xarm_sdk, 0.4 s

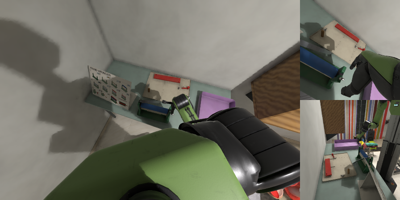R 310 -253 230, -24 12 -96, 78 -57 -27, 40, tips 15 8 125, 15 83 125, 6 43 75, -10 40 66. Base. Camera 109 -18 905, 42 -13 -90, -29 -96 0
arm.set_servo_cartesian([310.3, -253.4, 229.9, -164.6, 2.6, 54.3])
arm.set_gripper_position(354)
arm.move_thumb(15.3, 8.0, 124.6)
arm.move_index(15.1, 82.8, 125.2)
arm.move_middle(6.0, 43.4, 74.6)
arm.move_ring(-10.0, 40.4, 65.8)
base.move(0.0, 0.0, 0.0)

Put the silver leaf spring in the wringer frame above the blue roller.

arm.set_servo_cartesian([385.1, -201.2, 229.8, -164.8, 2.2, 79.2])
arm.set_gripper_position(239)
arm.move_thumb(15.2, 17.8, 124.6)
arm.move_index(15.0, 74.0, 125.2)
arm.move_middle(6.4, 43.2, 74.7)
arm.move_ring(-10.0, 40.4, 65.9)
